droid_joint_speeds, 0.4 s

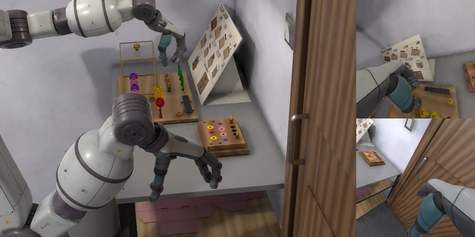R joints 20 0 31 137 15 -112 -22, 468 -377 257, 0 0 -100, 100 0 0, 119, tips 21 -13 152, 30 130 154, 6 130 155. L joints 55 46 -40 87 35 -78 42, 790 400 208, -8 2 -100, -95 -30 7, 30, tips 22 -32 153, 34 -83 155, 9 -83 154. Torso joints 554. Base. Camera 8 -1395 1068, 36 80 -49, 90 -42 -3

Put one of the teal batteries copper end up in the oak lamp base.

[0.00, 0.00, 0.00, 0.00, 0.00, 0.00, 0.00, 0.00, 0.000, 0.000, 0.000, 0.000, 0.000, 0.000, 0.000, 0.000, 0.000, 0.00, -0.06, 0.03, -0.49, -0.04, 0.24, -0.12, 0.75, 0.000, 0.013, 0.003, 0.001, -0.010, 0.004, 0.000, -0.009, 0.004, 0.000, 0.000, 0.000, 0.000]
